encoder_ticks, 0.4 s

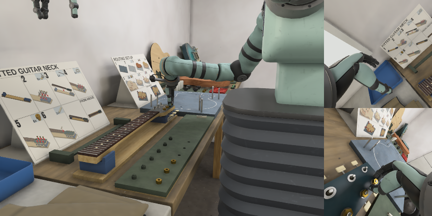R joints 21 35 -23 96 55 -137 150, 440 -364 57, 0 0 -100, 20 -98 0, 21, tips 13 23 104, 20 56 105, 5 56 105. L joints 77 75 -53 110 101 -95 82, 502 255 389, 0 0 -100, -100 0 0, 70, tips 12 2 105, 18 -80 105, 3 -81 105. Torso joints 385. Base. Camera 77 774 329, 32 -92 -24, -94 -33 0
2285,2443,1782,3138,2672,486,3759,21,13,23,104,20,56,105,5,56,105,2923,2904,1441,3299,3201,969,2980,70,12,2,105,18,-80,105,3,-81,105,385,0,0,2048

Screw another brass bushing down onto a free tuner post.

2250,2695,1642,3263,2566,1023,3257,21,13,22,105,20,56,105,5,56,105,2924,2904,1441,3298,3202,968,2979,70,12,2,105,17,-80,105,3,-81,105,384,0,0,2048
